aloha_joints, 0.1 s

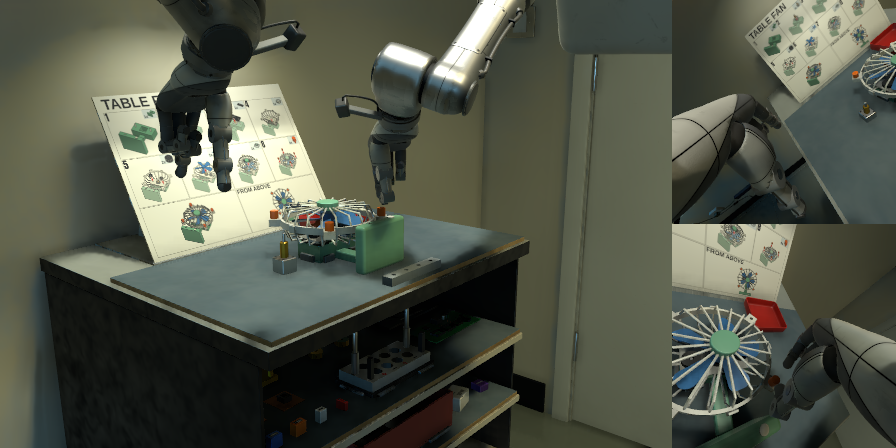R joints 77 34 -111 114 42 -88 149, 570 -99 97, 0 -1 -100, 80 -61 1, 14, tips 16 30 122, 18 72 123, 7 47 80, -11 43 71. L joints 89 71 -129 135 12 -56 119, 526 249 192, 0 0 -100, -100 0 0, 73, tips 9 10 133, 17 -112 134, 7 -47 81, -11 -44 72. Torso joints 834. Camera -245 675 346, 75 -62 -25, -64 -77 -2
[1.545, 1.241, -2.257, 2.356, 0.207, -0.975, 2.084, 0.71, 0.009, 0.010, 0.133, 0.017, -0.112, 0.134, 0.007, -0.047, 0.081, -0.011, -0.044, 0.072, 1.352, 0.595, -1.935, 1.994, 0.726, -1.538, 2.600, 0.13, 0.016, 0.030, 0.122, 0.018, 0.072, 0.123, 0.007, 0.047, 0.080, -0.011, 0.043, 0.071, 0.834]

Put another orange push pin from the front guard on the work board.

[1.544, 1.240, -2.257, 2.355, 0.205, -0.975, 2.085, 0.71, 0.009, 0.010, 0.133, 0.017, -0.112, 0.135, 0.007, -0.047, 0.081, -0.010, -0.043, 0.072, 1.334, 0.580, -1.956, 1.963, 0.705, -1.510, 2.611, 0.13, 0.017, 0.030, 0.122, 0.017, 0.072, 0.123, 0.007, 0.047, 0.080, -0.011, 0.043, 0.071, 0.834]
